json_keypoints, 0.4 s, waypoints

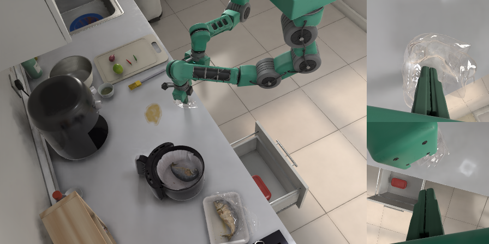R 323 -41 966, 27 15 -95, 47 -88 0, 0. L 403 10 907, -4 -3 -100, -75 -66 5, 0. Base. Camera 725 1039 2280, -16 -56 -82, -89 43 -12
{"right": {"points": [289.7, -59.1, 1079.6, 318.0, -32.2, 965.7, 327.4, -49.8, 965.6]}, "left": {"points": [408.5, 13.8, 1026.7, 395.9, 3.2, 907.4, 410.9, 16.4, 906.4]}, "base": [0.0, 0.0, 0.000]}

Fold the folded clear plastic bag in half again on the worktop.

{"right": {"points": [295.3, -55.3, 1082.4, 323.6, -28.4, 968.5, 333.0, -46.2, 968.4]}, "left": {"points": [418.6, 19.8, 1038.5, 398.8, 2.3, 921.0, 413.7, 15.6, 918.2]}, "base": [-0.1, 0.6, 0.000]}
